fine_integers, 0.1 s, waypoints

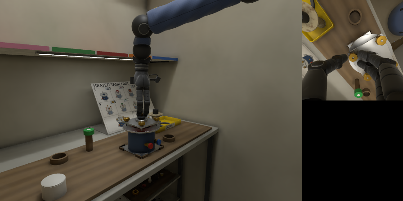R 923 -242 160, 1 1 -100, -81 59 0, 27, tips 0 -25 177, 15 24 178, -15 24 178. Base. Camera 369 310 344, 66 -73 -17, -74 -67 1
92323,-24230,16005,-14160,27928,69,2655,0,-2528,17658,1517,2360,17766,-1517,2393,17775,0,0,0

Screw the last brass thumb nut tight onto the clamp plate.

92322,-24012,16087,-22199,22098,64,2660,0,-2523,17664,1517,2372,17760,-1517,2403,17769,1,6,-1
